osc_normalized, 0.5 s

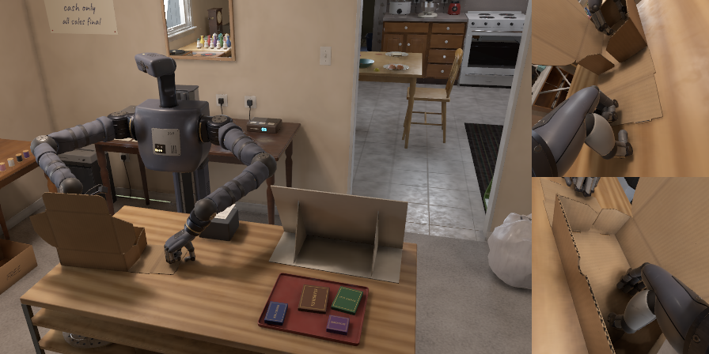R 612 -94 17, 1 0 -100, 75 66 1, 47, tips 14 15 124, 21 77 125, 4 76 125, -13 77 121, -28 80 110. L 615 226 -5, 7 3 -100, -37 93 0, 7, tips 16 -21 106, 20 -41 65, 7 -44 74, -10 -40 66, -21 -39 60. Base. Camera 1844 808 945, -88 -20 -43, -21 98 -3

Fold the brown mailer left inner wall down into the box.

[0.000, 0.000, 0.000, 0.000, 0.000, 0.000, 0.33, -0.002, -0.025, 0.007, -0.004, 0.008, 0.001, 0.000, 0.000, 0.000, 0.000, 0.000, 0.000, 0.000, 0.000, 0.000, 0.009, -0.103, 0.006, 0.000, 0.000, 0.000, 0.87, 0.000, 0.000, 0.000, 0.006, -0.003, -0.006, 0.000, 0.000, 0.000, 0.000, 0.000, 0.000, 0.000, 0.000, 0.000, 0.000, 0.000, 0.000]
